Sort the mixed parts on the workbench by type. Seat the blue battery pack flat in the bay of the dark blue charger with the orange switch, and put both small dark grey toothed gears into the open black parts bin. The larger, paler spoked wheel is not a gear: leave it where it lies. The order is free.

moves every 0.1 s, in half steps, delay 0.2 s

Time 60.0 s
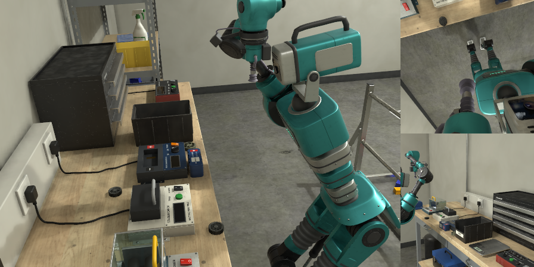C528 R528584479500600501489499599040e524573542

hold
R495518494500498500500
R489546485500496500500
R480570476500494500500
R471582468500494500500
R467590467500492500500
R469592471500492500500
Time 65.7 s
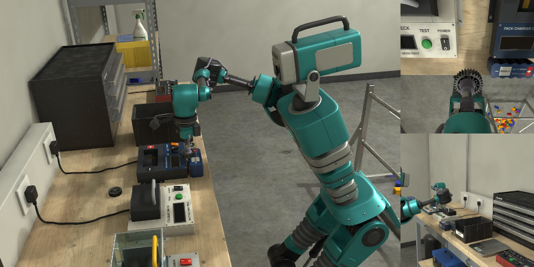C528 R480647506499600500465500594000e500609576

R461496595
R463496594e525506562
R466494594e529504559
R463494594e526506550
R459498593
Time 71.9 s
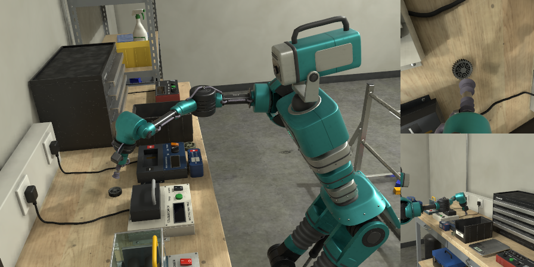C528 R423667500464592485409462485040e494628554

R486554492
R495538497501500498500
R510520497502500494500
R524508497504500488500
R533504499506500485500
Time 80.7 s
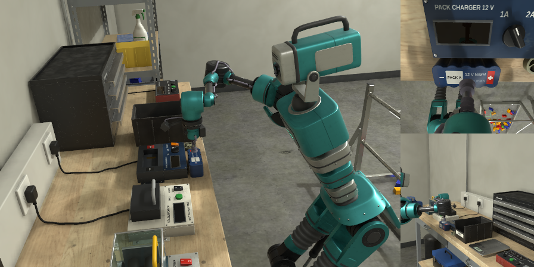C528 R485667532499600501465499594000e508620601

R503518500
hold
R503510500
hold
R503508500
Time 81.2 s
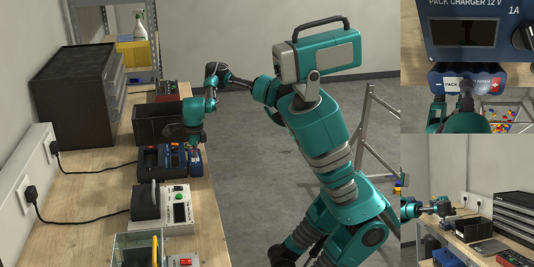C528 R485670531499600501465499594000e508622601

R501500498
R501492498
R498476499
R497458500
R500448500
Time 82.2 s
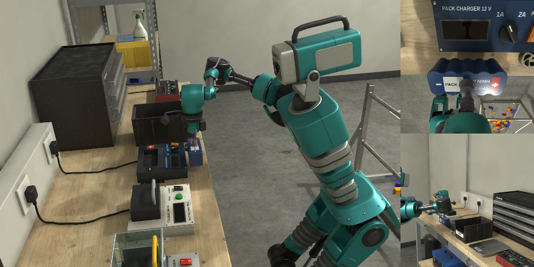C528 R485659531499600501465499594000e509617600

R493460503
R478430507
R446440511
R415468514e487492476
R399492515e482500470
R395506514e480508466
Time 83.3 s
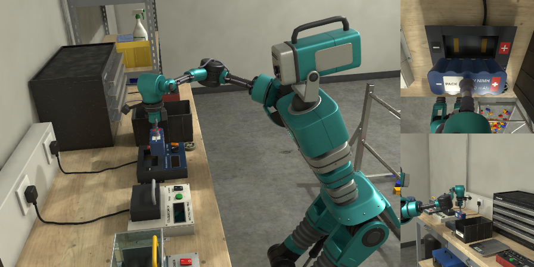C528 R450651537500600501465500594000e502615587

R496510502
hold
hold
R501506496
R503516492
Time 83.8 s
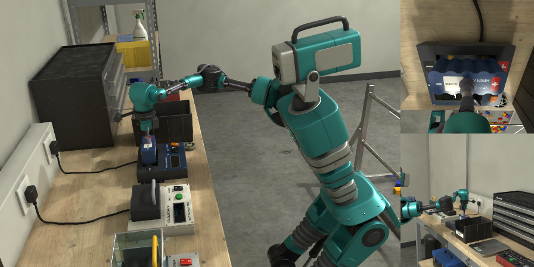C528 R445658538499600501465499594000e500619585

R503522495
R503522500
R502522501
R500518500
R500508500
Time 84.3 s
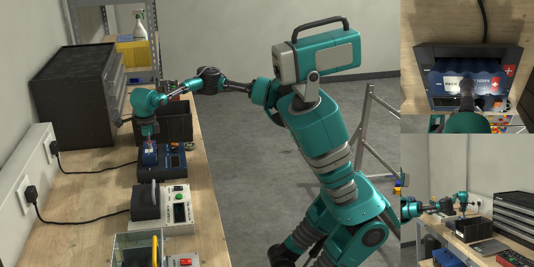C528 R445664537499600501465499594000e500622585

hold
hold
R502504501500500500530
hold
hold
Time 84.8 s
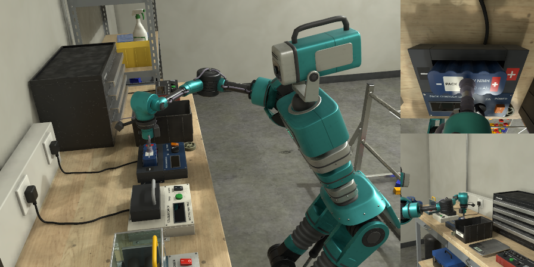C528 R445665537499600501465499594000e500623586

hold
hold
hold
R500488500
R499464502
R508436503
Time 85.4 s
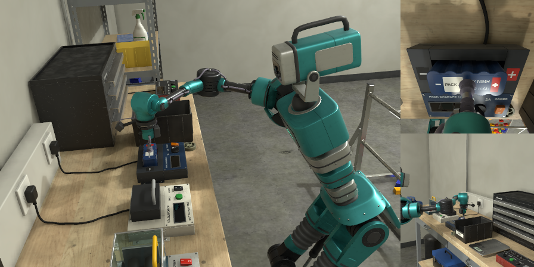C528 R446665537499600501465499594040e500622586

R519414504e511456508
R531412507e515450513
R540424509
R533448506
R515478503
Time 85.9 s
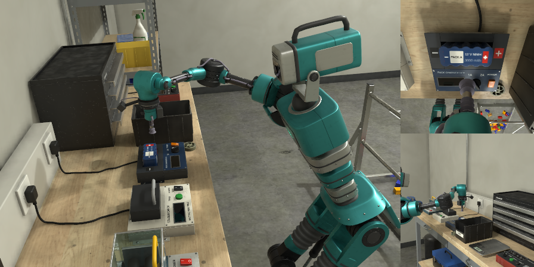C528 R451646538499600501465499594040e502614587

hold
hold
hold
hold
hold
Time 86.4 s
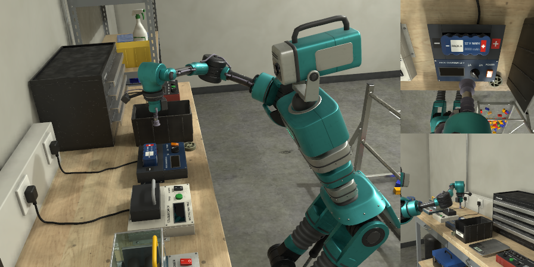C528 R454641539499600501465499594040e504611590

hold
hold
hold
hold
hold
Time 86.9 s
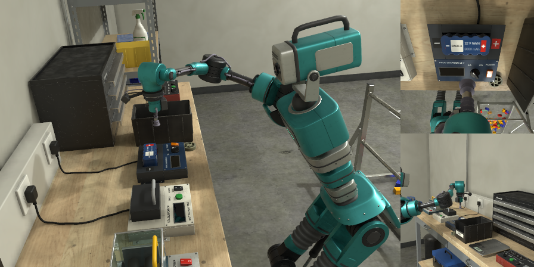C528 R454641539499600501465499594040e504611590

done
